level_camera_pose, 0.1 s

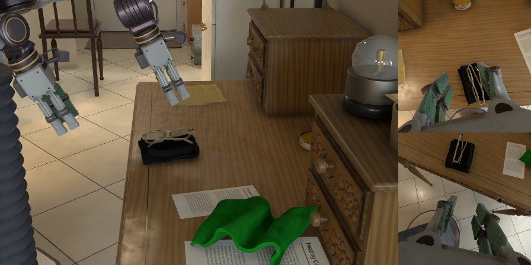R -298 478 1149, 40 90 18, 21 10 -97, 44. L -58 469 1311, 40 91 9, 24 -1 -97, 64. Camera 627, 0 41 91, 100 0 0
R425619537540590518521510403044 L485617578540591509524499403064

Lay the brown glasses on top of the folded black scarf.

L491612588540591510524500403064
